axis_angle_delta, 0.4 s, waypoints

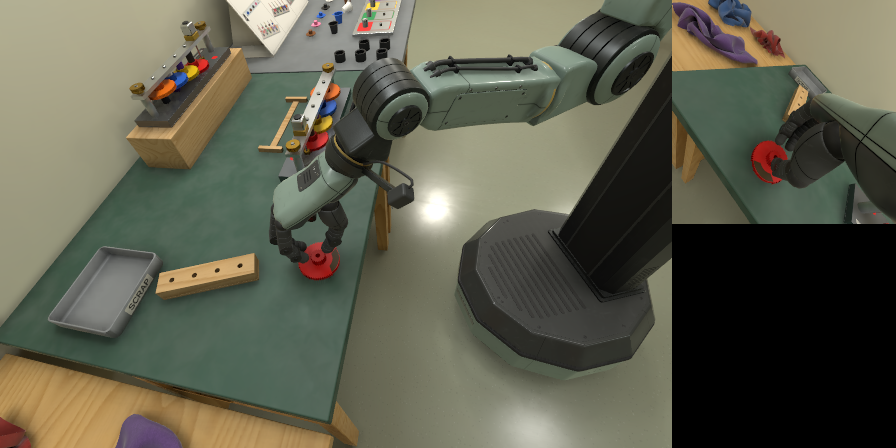R 709 126 864, 5 0 -100, 100 -3 5, 22, tips 20 37 147, 30 78 149, 8 79 148, -13 48 78. Base. Camera 666 445 1310, 0 -62 -78, -97 18 -15

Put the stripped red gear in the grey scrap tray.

position: 0.0 0.0 -0.4; gripper: 2.1; thumb: 0.0 0.3 0.0; index: 0.0 -0.1 0.0; middle: 0.0 -0.2 0.0; ring: 0.0 0.1 0.0
base: 0.0 0.0 0.0
